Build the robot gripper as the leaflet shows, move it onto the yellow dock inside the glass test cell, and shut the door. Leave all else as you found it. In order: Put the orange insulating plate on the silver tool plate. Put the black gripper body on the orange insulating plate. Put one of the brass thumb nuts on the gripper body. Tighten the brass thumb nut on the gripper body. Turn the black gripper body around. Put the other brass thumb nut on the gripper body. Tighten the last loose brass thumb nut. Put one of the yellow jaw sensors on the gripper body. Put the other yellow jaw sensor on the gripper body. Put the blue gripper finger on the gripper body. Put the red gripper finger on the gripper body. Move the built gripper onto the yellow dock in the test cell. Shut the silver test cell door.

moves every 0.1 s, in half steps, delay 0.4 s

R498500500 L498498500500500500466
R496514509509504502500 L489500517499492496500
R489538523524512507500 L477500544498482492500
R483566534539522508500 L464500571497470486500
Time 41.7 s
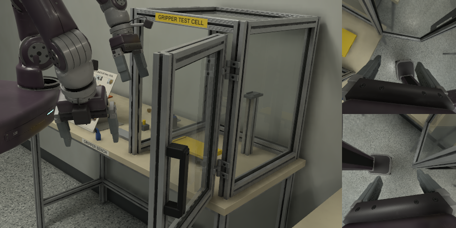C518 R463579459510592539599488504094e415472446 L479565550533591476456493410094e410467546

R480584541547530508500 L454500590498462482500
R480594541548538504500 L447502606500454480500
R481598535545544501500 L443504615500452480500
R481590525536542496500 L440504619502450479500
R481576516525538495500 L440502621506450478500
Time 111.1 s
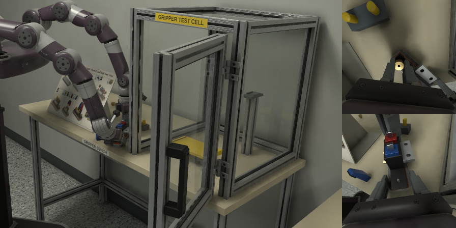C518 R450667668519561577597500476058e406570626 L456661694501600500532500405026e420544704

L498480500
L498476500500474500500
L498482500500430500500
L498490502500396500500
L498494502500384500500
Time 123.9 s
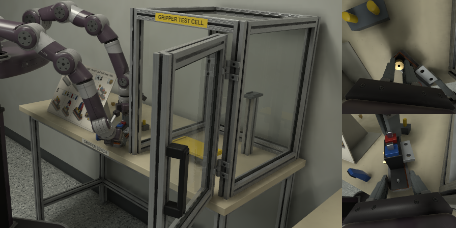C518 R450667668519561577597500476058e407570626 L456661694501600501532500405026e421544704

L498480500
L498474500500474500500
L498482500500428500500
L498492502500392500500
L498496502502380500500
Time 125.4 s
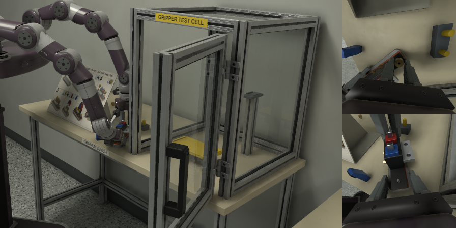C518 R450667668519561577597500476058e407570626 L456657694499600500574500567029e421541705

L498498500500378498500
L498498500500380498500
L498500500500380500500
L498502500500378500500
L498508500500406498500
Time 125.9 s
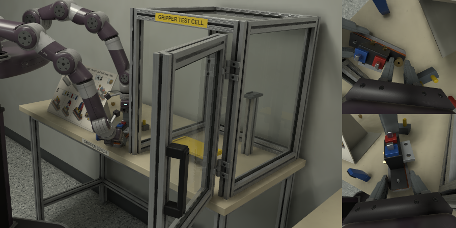C518 R450667668519561577597500476058e407570626 L456657694499600500475500597029e421541705

L498518500500450498500
L498518500
L498510500
L498502500500502500471
L498500500
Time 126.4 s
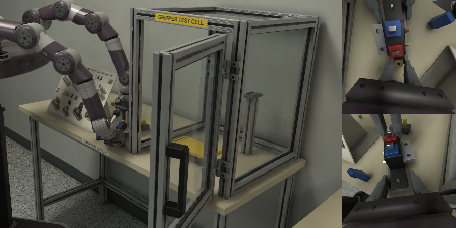C518 R450667668519561577597500476058e407570626 L456659694500600499410500544029e421543705

hold
hold
L498498500500524500500
L498498500500566500500
L498498500500598500500
L498498500500608500500
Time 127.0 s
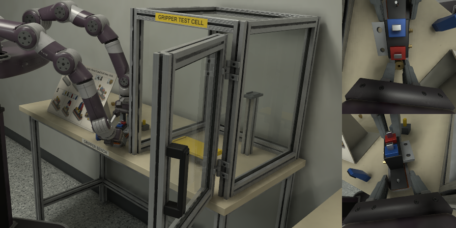C518 R450667668519561577597500476058e407570626 L456661694500600499410500544024e421544705

L496498501500608500500
L496498501500610502500
L496498501500610502500
L498498500500610500500
L498498500500610500500
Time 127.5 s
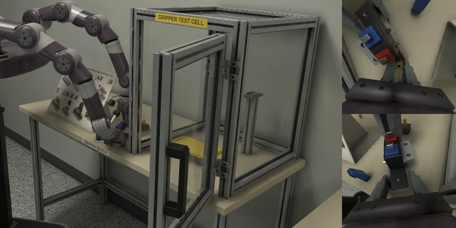C518 R450667668519561577597500476058e407570626 L456661694499600499460500592024e421545705

L498498500500610500500
L498498502500610502500
L498498502500610502500
L498498502500610500500
L498498500498610500500
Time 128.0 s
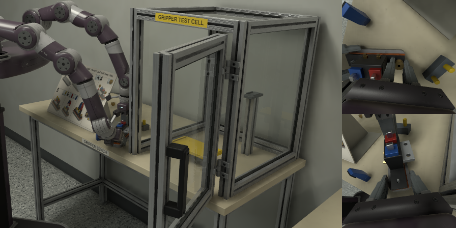C518 R450667668519561577597500477058e407570626 L456661694499600501555500584024e420545705

L498498500498610502500
L498498500500610502500
L498498502500612500500
L498500500500612500500
L498498500500586502500
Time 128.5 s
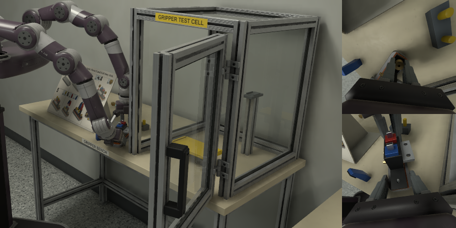C518 R450667668519561577597500476058e407570626 L456661694500600501600500500023e420545704

L498498500500546500500
L498498502500514500500
hold
hold
L498498500500540500500
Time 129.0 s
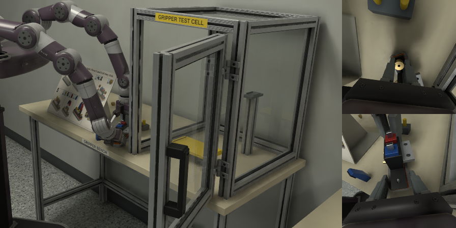C518 R450667668519561577597500476058e407570626 L456661694501600501565500424024e420544704

L498498500500572500500
L498498500500558500500
hold
hold
hold
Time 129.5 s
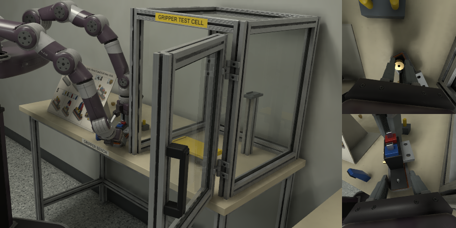C518 R450667668519561577597500476058e407570626 L456661694501600500548500412024e420544705

L496498501500516500500
L496498501500530500500
L496498501500542500500
L498498500500548500500
L498498500500548502500e506500499
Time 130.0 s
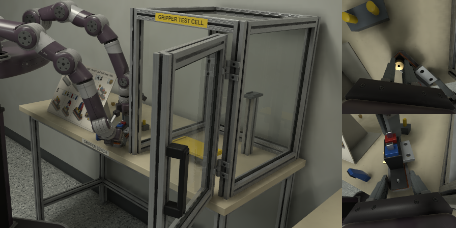C518 R450667668519561577597500476058e407570626 L457661694501600500529500404022e420544705

L496498501500540502500
L496500501500526500500
hold
hold
R498498500500498500518 L498498500502502500510
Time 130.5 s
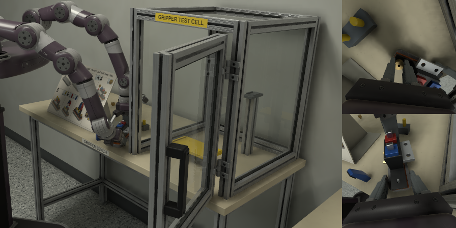C518 R450667668519561577597500475058e407570626 L456661694501600500494500400023e421544704

L498498500502502500505
hold
hold
R496496499 L498496500
R494490493 L498486500500496500500
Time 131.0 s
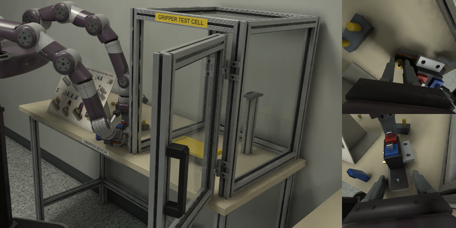C518 R450667668519561577597500476076e406570626 L456661695501600500489500401029e421544704

R492484483 L498476502500492500500
R490476472 L498468502500476500500
R486470462 L498466502500458500500
R482468455 L498472502500434500500
R480468453 L499480504500416500530
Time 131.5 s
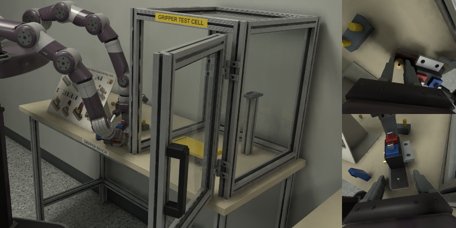C518 R450666666519561577597500476076e407568625 L456659695501600500491501400028e421541704

R482470455 L498488502500404500500
R484474465 L498494502500400500500
R490484480 L498496500500402500500
R494492493 L498498500500408500500
L498498500500422500500
